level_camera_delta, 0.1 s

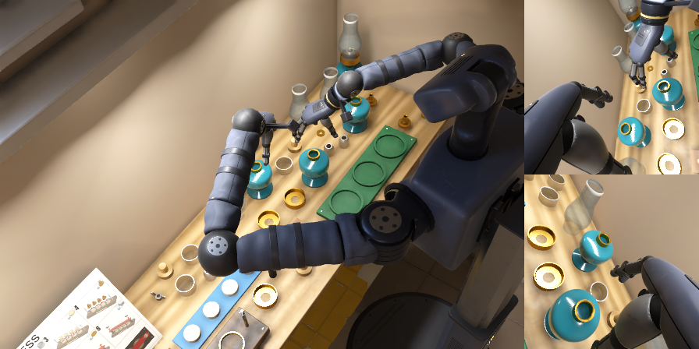R 24 1269 1095, 1 100 0, -100 1 0, 96, tips 15 -12 123, 24 105 124, 6 106 125, -10 40 66, -21 39 60. L -106 1099 934, 0 100 0, -12 0 -99, 96, tips 15 12 123, 24 -105 124, 6 -106 125, -10 -40 66, -21 -39 60. Base. Camera 1479, -9 79 60, 99 11 0

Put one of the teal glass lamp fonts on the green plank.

R493536497500488501500t500500500i500500500m499500500r500500500l500500500 L501500500t500500500i500500500m500500500r500500500l500500500
